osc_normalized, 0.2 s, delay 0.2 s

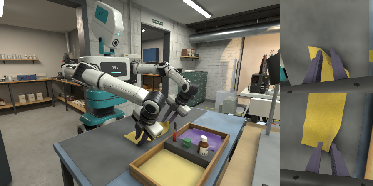R 500 -132 30, -50 24 -83, 86 0 -51, 21. L 477 113 27, -52 0 -85, 85 -1 -52, 21. Base. Camera 892 -532 364, -68 70 -20, 72 70 -1

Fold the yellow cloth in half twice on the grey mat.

[0.028, 0.002, 0.005, -0.001, -0.041, -0.001, 0.67, 0.039, -0.002, 0.007, 0.001, -0.051, 0.007, 0.67, 0.000, 0.000, 0.000]
